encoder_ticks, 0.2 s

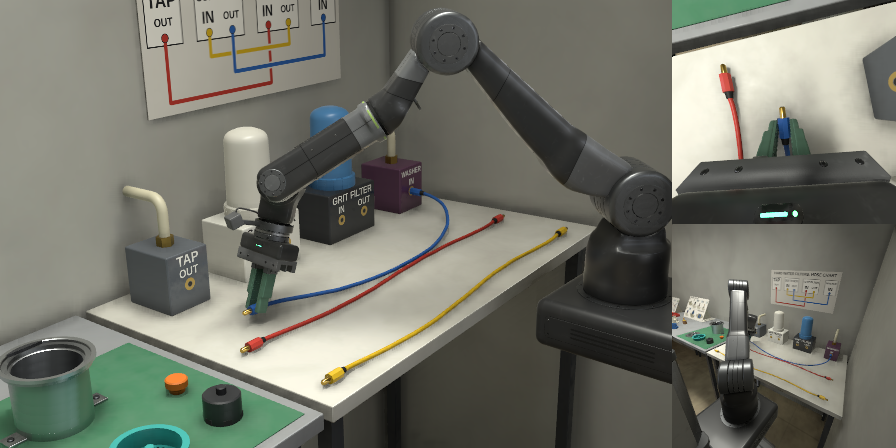R joints -45 57 64 18 46 -52, 540 462 33, 3 34 -94, 100 -7 0, 17. Torso joints 480. Camera -518 1388 640, 65 -70 -31, -74 -67 -3
1536,2693,2775,2253,2566,1455,17,480

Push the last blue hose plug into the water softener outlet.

1535,2662,2771,2243,2598,1470,0,480
